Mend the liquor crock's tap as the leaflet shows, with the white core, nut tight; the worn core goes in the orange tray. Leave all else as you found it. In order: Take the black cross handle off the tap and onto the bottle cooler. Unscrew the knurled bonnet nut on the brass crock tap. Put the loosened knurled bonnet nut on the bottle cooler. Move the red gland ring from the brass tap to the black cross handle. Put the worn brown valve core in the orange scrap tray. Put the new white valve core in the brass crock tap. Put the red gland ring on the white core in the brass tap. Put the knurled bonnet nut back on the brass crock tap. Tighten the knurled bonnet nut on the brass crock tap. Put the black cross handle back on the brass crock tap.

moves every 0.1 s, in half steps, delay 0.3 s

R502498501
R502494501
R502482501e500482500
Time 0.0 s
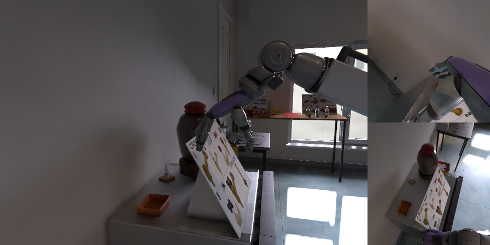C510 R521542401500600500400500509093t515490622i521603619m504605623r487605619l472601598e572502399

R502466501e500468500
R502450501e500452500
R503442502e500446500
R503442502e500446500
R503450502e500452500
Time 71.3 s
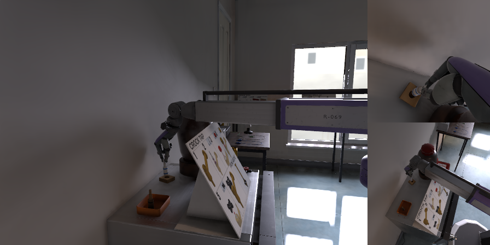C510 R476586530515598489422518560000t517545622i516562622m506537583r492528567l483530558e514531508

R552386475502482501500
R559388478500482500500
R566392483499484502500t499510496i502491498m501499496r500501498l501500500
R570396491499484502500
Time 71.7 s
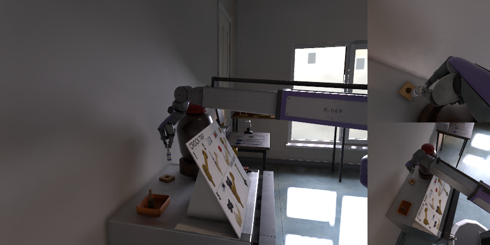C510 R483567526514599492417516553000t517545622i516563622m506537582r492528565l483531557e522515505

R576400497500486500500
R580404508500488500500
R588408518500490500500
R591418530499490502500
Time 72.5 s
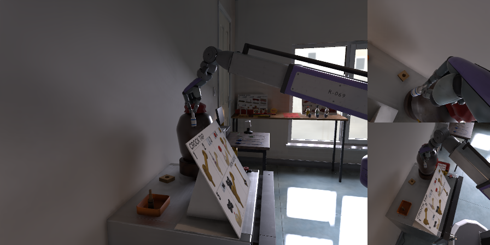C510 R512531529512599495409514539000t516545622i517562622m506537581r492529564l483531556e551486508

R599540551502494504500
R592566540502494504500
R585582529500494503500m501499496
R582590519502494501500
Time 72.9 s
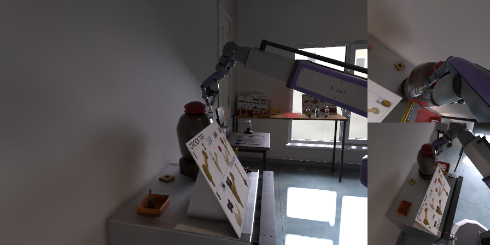C510 R532531539510599496407510534000t516545622i517563622m506537578r492529564l483531556e570486517

R578594511502496501500
R566588507500496500500
R548578502
R527556500t501509496m500498498
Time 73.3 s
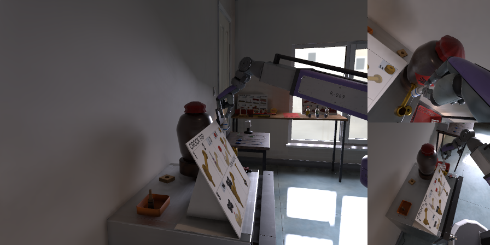C510 R547548544508600497405508531000t515545622i517563622m507536575r492529564l483531556e585501520

R511528498
hold
hold
Ri500491498m500499497
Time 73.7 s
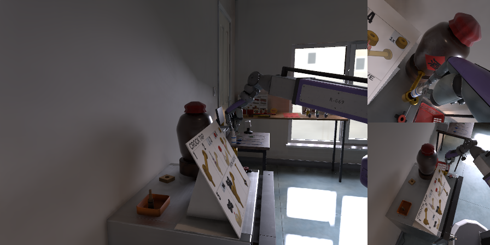C510 R554560544508600497405508529000t516545622i517563622m507536575r492529564l483531556e591511520

hold
hold
R500500500
Rm500498498
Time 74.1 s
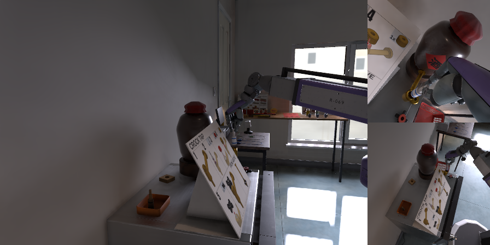C510 R554560544508600497405509530000t516545621i516563622m506535573r492529564l483531556e591511520

hold
R500500497
Rm501499497
hold
R501498498502500501500
R506502499501498508500
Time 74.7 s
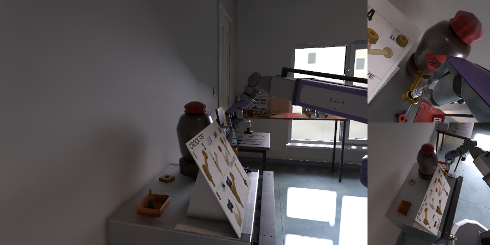C510 R554560544508600497405509530000t516545621i516563622m506534573r492529564l483531556e590511520

R510508500502498514500
R510518500500498514500
R506526499
R501532498499500504500
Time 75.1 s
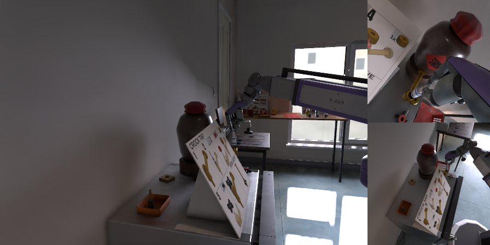C510 R554560544505600498404506529000t516545621i516563622m507534572r492529564l483531556e593513519

R500534500
R501534498
R500534500
R501532498
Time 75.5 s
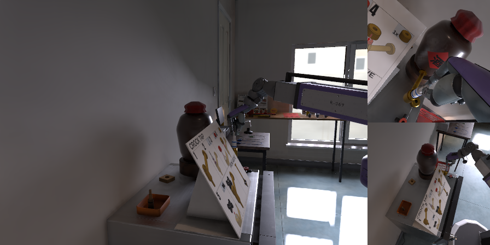C510 R555566544500600497404501529000t516545621i516563622m507534572r492529564l483531556e595519519

R500526500
R501516498
hold
hold
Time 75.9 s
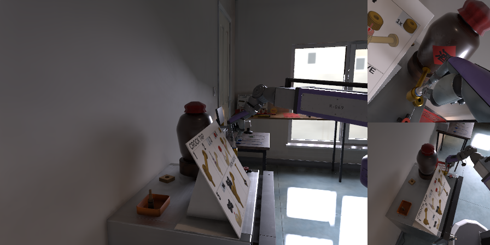C510 R555572544500600497404500529000t516545621i516563622m507534572r492529564l483531556e595524519

hold
Rt501507498i501493499m500499498
R500498500500498500500t500502499i500498499m500500499r500500499
Rt500499500i500501500m501500500r500500499
R500498500500500500500m501500500r499500500
Ri500501500m500500499r499500500
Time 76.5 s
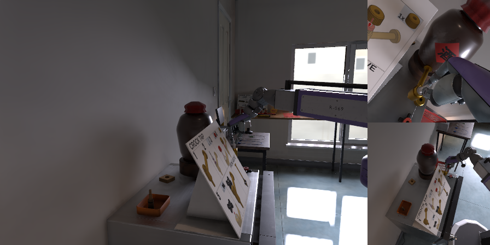C510 R555573544500600498404500529000t516545622i516563622m507534572r492529564l483531556e595524519

R501496498500500500500t500499499i500501500m499500500r500500499
R501480498t500497499i500503500r500500499
R501462498t499492500i499506500m500500504r500500503l500499503
R500452500t499488501i499505500m500501505r499501507l499500508
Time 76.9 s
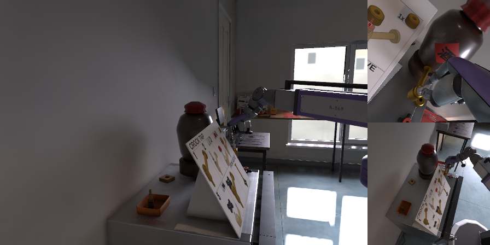C510 R555573544500600497404500528000t516543622i516564623m507534572r492529565l483531556e595524519

R500456500i500502500m500500508r499501505l499500506
R498472499i500499500m500501506r500500503l500502509
Ri500498500r500501503
Rt500499500i500497500m500501503r500501503l500501506
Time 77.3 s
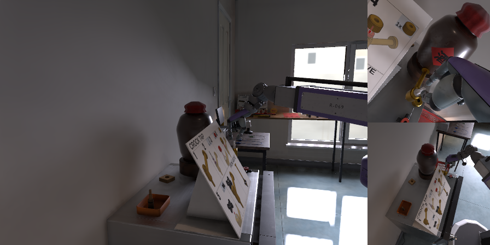C510 R555567544500600498404500528003t515534622i515569623m507535577r492529570l482530561e595518519

R501498498i500497500m500501503r500501503
Rm500501503r500501503l500501502
Rt500498500i500501500
Rt500490502i501511501m499506512
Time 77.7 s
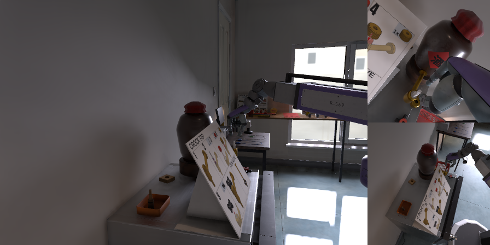C510 R555564544500600497404500528006t515531622i515567623m507535582r492530575l482531568e595517519

Rt500477503i503524500m498522529
Rt500468501i506527498m499551536l500500501
Rt500471498i505524496m501559525
Rt500481497i505516496m502539509
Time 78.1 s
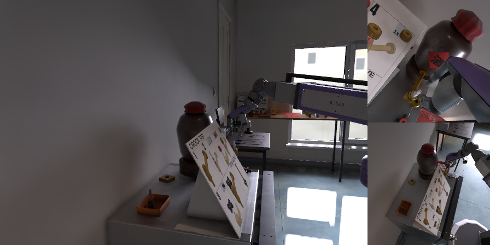C510 R555564544500600497404500528017t515524623i516573623m506539592r492531577l482532569e595517519

Rm501522500
Ri502503499
hold
R504506501500504500500t500503500i501497501m500496499
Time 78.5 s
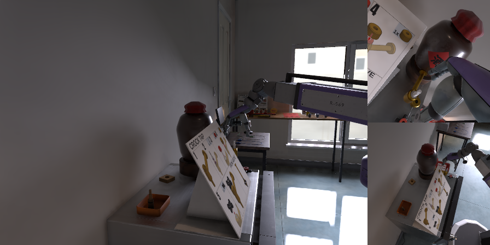C510 R555564544500600497404500528093t515492622i522602620m506598624r492531578l481532570e595517519

R508518503503512500500t500507500i500494502m500491500
R515530506503524500500t500510500i500491503m500489500
R520540507502534501500t500511500i500491502m500489500
R523544509500538500500t500511500i500491502m500489500
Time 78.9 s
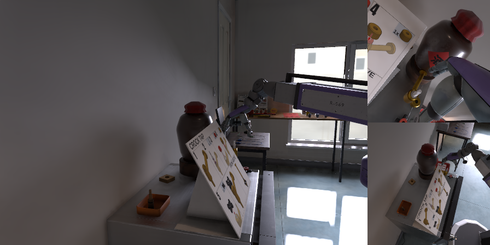C510 R555565544500600497404501529093t515492622i524602620m506601623r492531578l481532570e596518519

R523546509501540498500t500511500i500490501m500489500
R523548509503540500500t500510500i500490501m500489500
R523548509503540500500t500507500i500489500m500489500
R523548509503540500500t500506500i500490500m500495500
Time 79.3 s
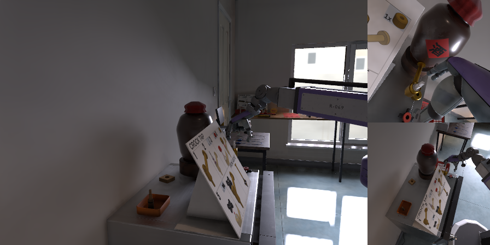C510 R559573546499600498413500549068t515505622i524590623m506587623r492531578l481532570e598525514

R523548509501540498500t500506500i500491500m500495500
R523550509501540498500t500507500i500497500m500496500
R525552510503540500500t500504500i500498500m500499500
R521554508504536498500t500501499i500496499m500497499r500500499l501500500
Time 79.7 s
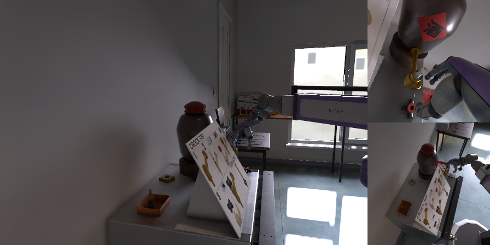C510 R563582548499600499429500570046t515515622i524576623m506576623r492531578l481532570e599533509

R517552507502528497500t500497500i500498500m500499500r499500500l501500501
R509540504501518498500t500500499
R506522502t500501500i500502500
Rt500506499i500498499m500497499r500500499l501500499
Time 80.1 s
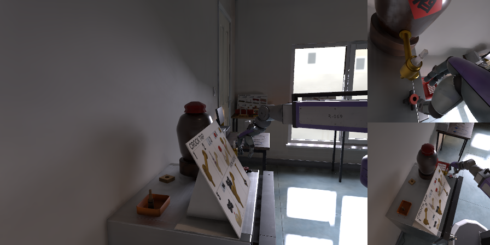C510 R568592550499600500448499586037t515520622i524571623m506572623r492531577l482532570e599541506

Rt500501501i500499500m500500499r501500500l501501500
Ri500501500
R498502499t500504499i500499500m500499500r500499499l501500500
R498516499498502499500t500502500i500501500m500501501r499500500l500500501
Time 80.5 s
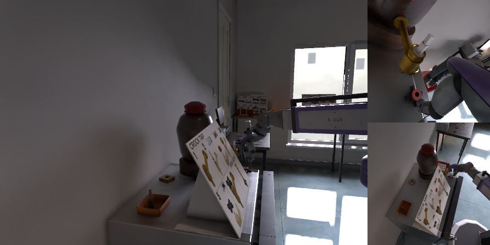C510 R569596550500600501453499588035t515522622i524571623m506571622r492532578l482532570e598543506

R498530499t500504499i500499500m500499500r499500499l501500500
R498538499t500499500i500501500m500501500r499500500l500500501
R501538498r500500499
R501530498
R500518500t500501500m500499500
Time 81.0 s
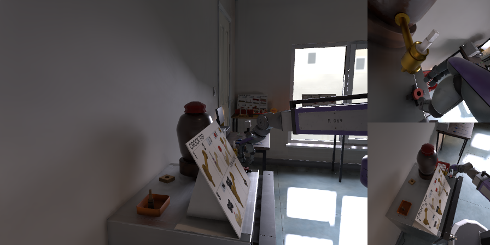C510 R568600550500600500454500589032t515524622i524571623m506571623r491531578l482532570e598547506

R500510500t500505500i500496500m500495500
Rt500508500i500493500m500492500
Rt500510500i500490500m500490500
Rt500503500i500492499m500496500
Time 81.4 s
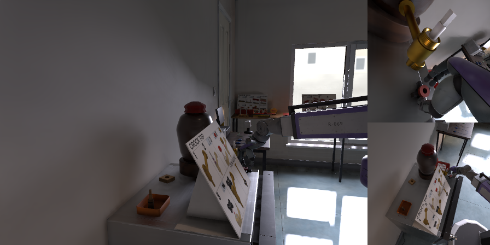C510 R568606550500600500454500589033t515524621i524572623m506571622r491531578l481532571e598551506

Rt500497500i500498500m500501500
R501500498t500504499m500498499l501500500
Rt501511497i499498500m500495499r500499496l501500497
Rt501510497m500496498l502499496
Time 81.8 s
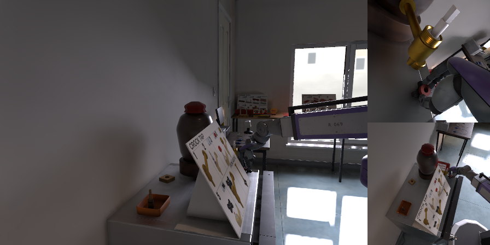C510 R568606550500600500454500589021t515528622i524564623m506564623r491531578l481532571e598551506

Rt501509497i499496499m500495498r500499496
R500496500i499495499m500494498r500499496l502500496
R498482499r500499496l502500496
R498462499t501509498r500499496l501500496
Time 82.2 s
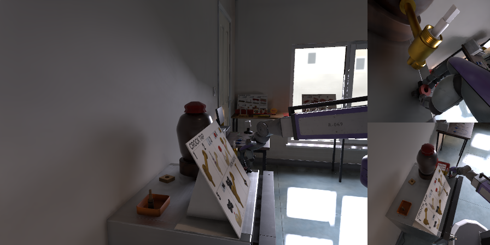C510 R569606550500600500454500589019t515530621i524565623m506564623r491531575l482531567e598551506

R492438497r500499496l501499496
R487416498t500510497r500499496l501500496
R481402496500498500500t500511497i500495499r500499496
R478396497t500512497i499494499m499493498r500500496l500500498
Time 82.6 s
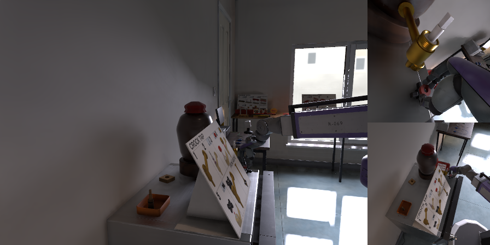C510 R568602550500600500454500589019t516530622i523564623m506564623r492529571l483531562e597546506

R476396495500496500500t501512496r500500496l500500498
R471398492r500500496
R462404485500496500500m500493497
R455424478r500500497
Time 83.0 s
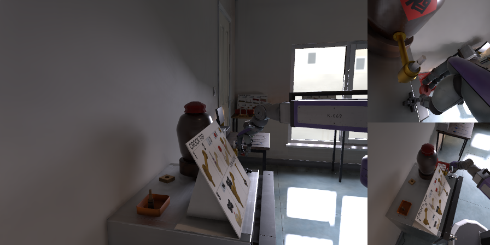C510 R565583550500600500453500588019t515531622i524564623m506564623r492529567l483530558e594530506

R454462475499496502500
R460494477
R476506485
hold
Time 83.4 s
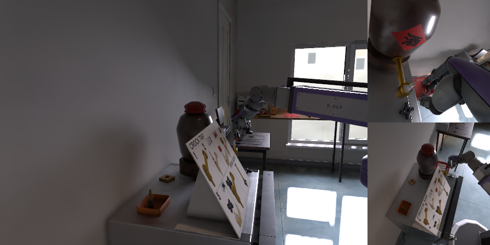C510 R557567547501600500451500587018t515530622i523564623m506563623r492528564l483531556e588519503

hold
hold
hold
R502514501
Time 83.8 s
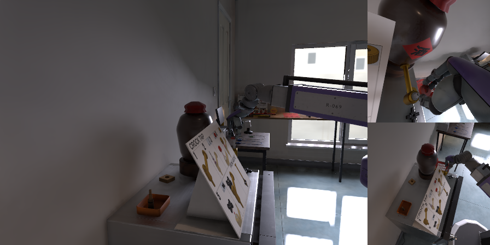C510 R553567544500600500450500587018t515530622i523563623m506563623r492528564l483531556e586520502

R503530500
R503540500
R501540498
R501536498
R501530498
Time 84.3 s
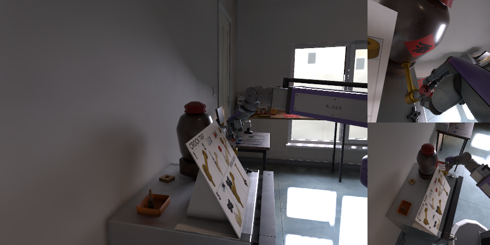C510 R553572544500600500450500587018t515530622i523563623m506563623r492528564l483531556e586523502

R501518498
R500508500
R500500500
Rt500512496i500495499m500495498
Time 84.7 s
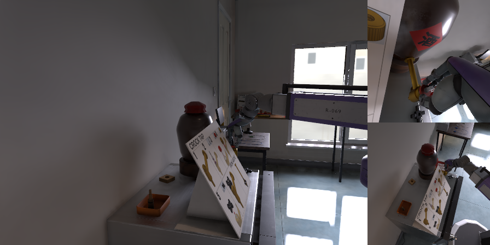C510 R553578544500600500450500587018t515530622i523563623m506563623r492528564l483531556e586528502

hold
Rt500506498i500498499m500497499r500500499
R500500500500498497500t501500500i499500500m500499500r500500501
Rt500499500i499501500m500501500r499500500
R500500500500500500500r500500499
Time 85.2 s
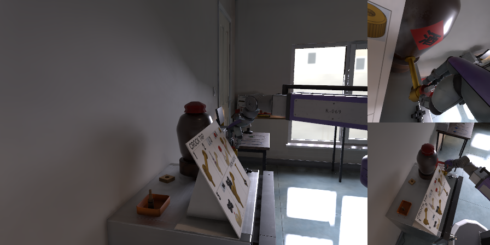C510 R553578544500600500450500587018t515530622i524563623m506563623r492528564l483531556e586528502

Rt500499500i500501500m500501500r500500499
R501498498500500500500i500502500m500501500
R500488500500498500500t500495500i500508500m500505500r500500501l500500501
R500470500t500493500i500510500m500508500r500501506l500500506
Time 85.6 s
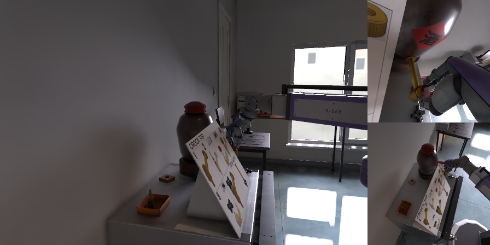C510 R553578544500600500450500587022t515528622i523564623m506564623r492528565l483531556e586528502

R500452500t500495500i500506500l500499507
R501436498t500498500l500501508
R505444503500494500500r499501503l500501505
R510470510500484500500t500499500i500501500m500502500r499501503
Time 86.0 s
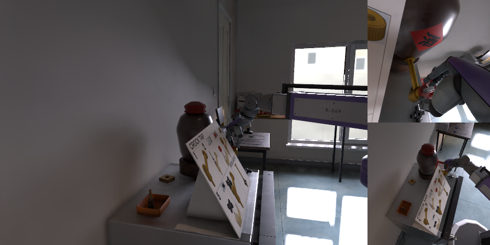C510 R553575544500600500449500586035t515522622i523573623m506571623r492529569l483530560e586525503

R516504516498472499500r499501503l500501502
R517526522500464500500t500499500m500502500r500501503l500501502
R516538526500460500500t500498500i500501500m500502500r500501503l500501502
R510544527500458500500r500501503l500501502
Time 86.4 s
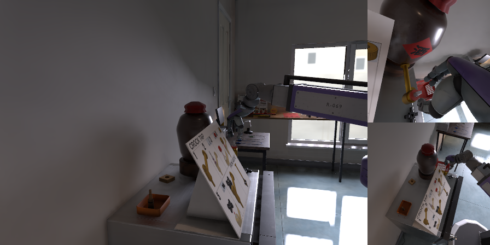C510 R554567545500600500444500583038t515521622i523574623m506574623r491530574l482531566e589519505

R504546530500458500500t500498500i500502500l500501504
R498550528499458502500m500501500
R491552526499458502500t500498500i500502500m500502500l500500502
R487556522500458500500
